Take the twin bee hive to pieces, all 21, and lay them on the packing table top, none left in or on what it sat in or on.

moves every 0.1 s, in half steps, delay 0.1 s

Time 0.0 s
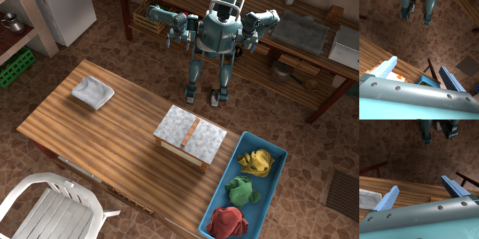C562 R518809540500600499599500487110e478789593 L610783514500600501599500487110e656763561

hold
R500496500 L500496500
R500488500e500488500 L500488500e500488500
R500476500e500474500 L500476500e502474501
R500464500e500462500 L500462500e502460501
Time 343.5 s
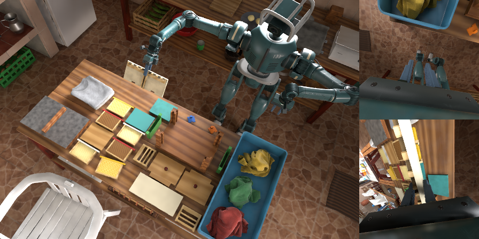C562 R468831502472581449539558571022e535789585 L663825436499600500413499549030e738767429

R440556535478500513500
R450568524478502513500
R464576516478502513500
R476578506479500511500
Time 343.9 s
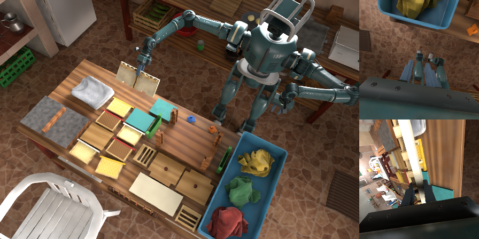C562 R455843509465569437534572561022e535790586 L663825436499600500413499549030e738767429

R479580505481500510500
R481580505484500509500
R485566505488500508500
R495546502
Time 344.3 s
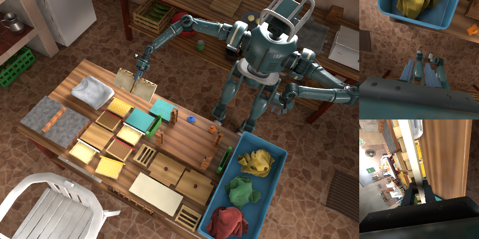C562 R451860510461558429528581551022e534795581 L663825436499600500413499549030e738767429

R500530500
R503524499
R501522496498500499500
R501518498
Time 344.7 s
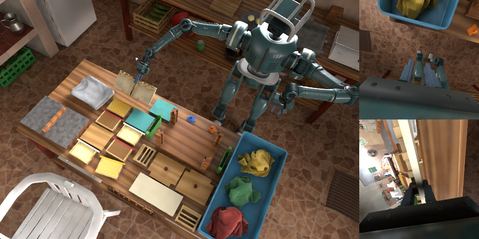C562 R451866510460557428527582550022e533799578 L663825436499600500413499549030e738767429

R501514498
R500510500
hold
R500502500499500502500
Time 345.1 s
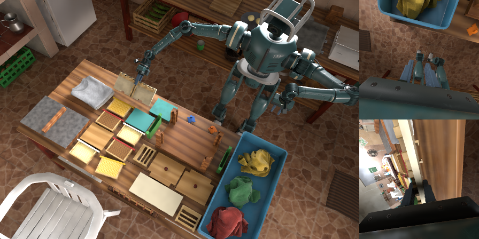C562 R450870510460556428527583549022e532801576 L663825436499600500413499549030e738767429

hold
hold
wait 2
R500496500
hold
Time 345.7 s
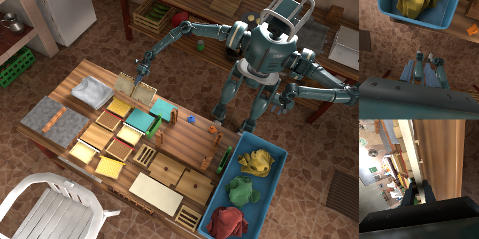C562 R450870510460556428527583549022e532802576 L663825436499600500413499549030e738767429

R500496500
hold
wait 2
R502502501
R502506501498500499500
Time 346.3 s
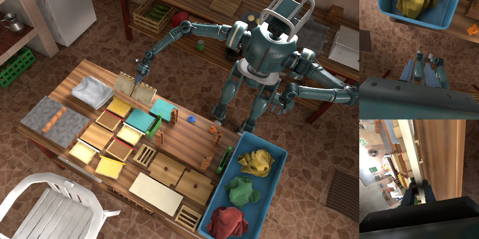C562 R450869510460556428527583549022e532802576 L663825436499600500413499549030e738767429

R500508500
R498506499
R500506500
R502506501
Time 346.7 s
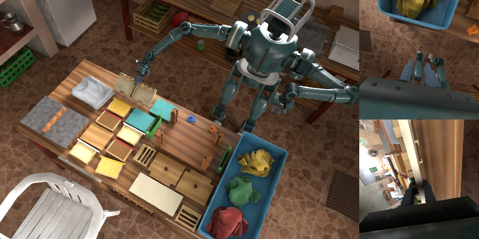C562 R450871510460556427527583549022e532803575 L663825436499600500413499549030e738767429

R500506500
R498506499
hold
R502498501
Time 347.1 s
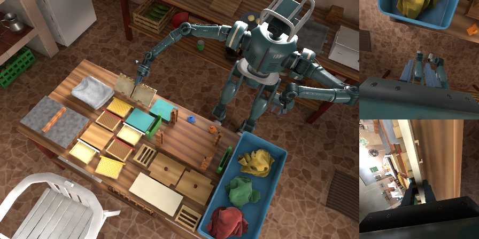C562 R450872510460555427527583548022e532804575 L663825436499600500413499549030e738767429

hold
hold
hold
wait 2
R500500500501500498536
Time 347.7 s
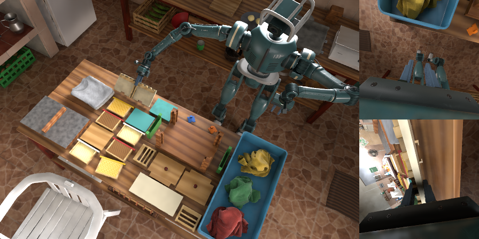C562 R450872510460556427527583549022e532803575 L663825436499600500413499549030e738767429

hold
hold
hold
hold
